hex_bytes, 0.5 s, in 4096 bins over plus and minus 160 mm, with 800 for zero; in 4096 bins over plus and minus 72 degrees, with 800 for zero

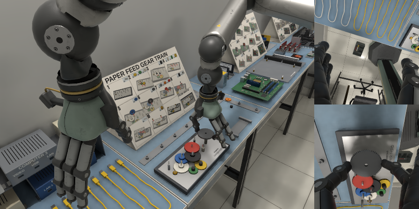R 150 548 637, 1 100 -1, 76 -2 -65, 52, tips 0 -37 145, 23 91 138, 0 33 146, -23 82 143. L -115 306 286, 0 100 0, 49 0 87, 126, tips 0 76 145, 23 -74 147, 0 -74 147, -23 -74 147. Base. Camera 1426, -3 55 84, 100 5 0

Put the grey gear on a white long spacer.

80181A847800800800B33800800800800800800800800800800800800800800800800800800000800800800800800800800800800800800800800800800
